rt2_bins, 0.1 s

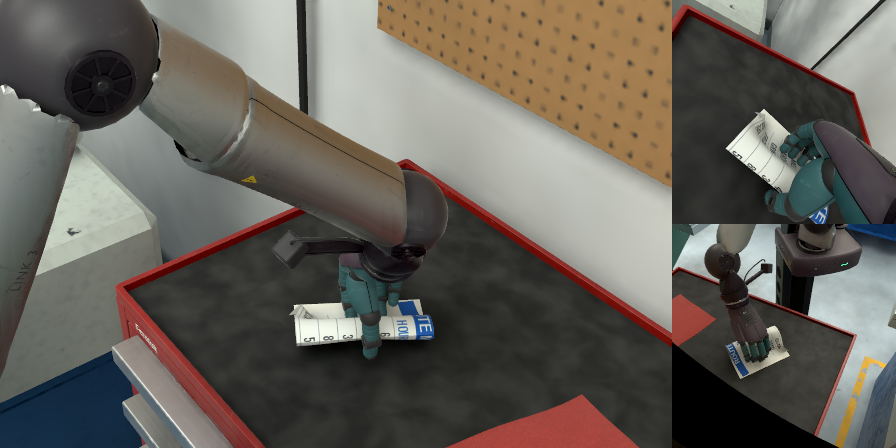R 414 -322 19, -12 -6 -99, 94 32 -13, 51, tips 15 16 124, 21 82 125, 5 83 125, -13 78 122, -27 80 109. Camera -316 -375 720, 79 9 -60, 13 -99 1

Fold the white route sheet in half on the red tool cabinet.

0 127 127 129 127 131 128 92 128 127 128 128 129 128 128 129 128 128 129 128 128 129 128
